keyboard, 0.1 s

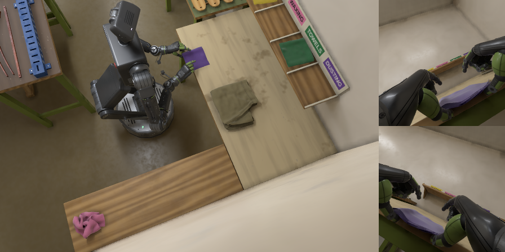R 73 1595 905, 62 46 64, 41 -88 23, 45, tips 15 6 124, 15 88 125, 6 44 75, -10 40 66, -21 40 59. L 36 1596 1002, 89 46 -6, -46 88 -11, 46, tips 15 -5 125, 15 -88 126, 7 -44 74, -10 -40 66, -21 -39 59. Base. Camera 1624, 3 96 28, 100 -4 0

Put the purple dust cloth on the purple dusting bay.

R> x15 thumb 0 4 0 index 0 -5 0 L> f1 x13 thumb 0 -3 0 index 0 3 0
